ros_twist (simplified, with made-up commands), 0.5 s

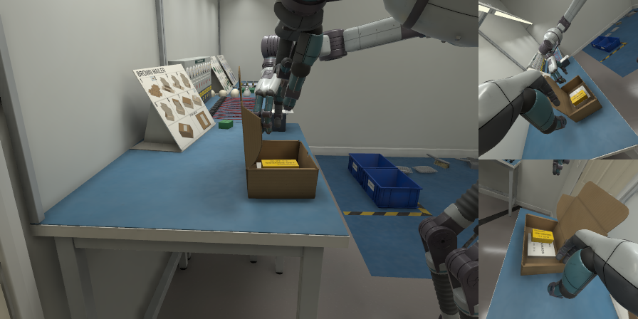R 714 36 115, -8 4 -100, 43 90 0, 61, tips 21 17 153, 30 99 155, 6 99 154. L 697 408 255, 14 -20 -97, -7 98 -21, 16, tips 22 -33 153, 23 -84 155, 8 -54 93. Base. Camera 740 998 332, 7 -94 -32, -100 -7 0

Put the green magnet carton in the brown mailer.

right_twist: {linear: {x: 0.058, y: -0.222, z: -0.001}, angular: {x: -0.01, y: -0.01, z: -0.69}}
right_gripper: {position: 0.064}
right_thumb: {thumb_x: 0.000, thumb_y: -0.003, thumb_z: 0.000}
right_index: {index_x: 0.000, index_y: 0.000, index_z: 0.000}
right_middle: {middle_x: 0.000, middle_y: 0.000, middle_z: 0.000}
left_twist: {linear: {x: 0.000, y: 0.000, z: 0.000}, angular: {x: 0.00, y: 0.00, z: 0.00}}
left_gripper: {position: 0.016}
left_thumb: {thumb_x: 0.000, thumb_y: 0.000, thumb_z: 0.000}
left_index: {index_x: 0.000, index_y: 0.000, index_z: 0.000}
left_middle: {middle_x: 0.000, middle_y: 0.000, middle_z: 0.000}
cmd_vel: {linear: {x: 0.000, y: 0.000}, angular: {z: 0.000}}
